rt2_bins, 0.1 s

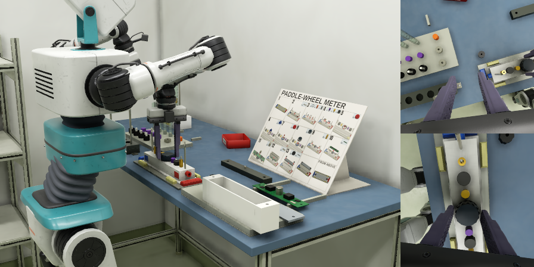R 353 44 69, 0 0 -100, 96 -27 0, 54. L 373 262 250, 33 -6 -94, -18 -98 0, 44. Base. Camera -457 -1385 550, 54 81 -24, 83 -55 -1

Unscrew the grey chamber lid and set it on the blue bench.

0 128 128 128 129 127 86 148 128 128 128 128 128 128 168 128 128 128
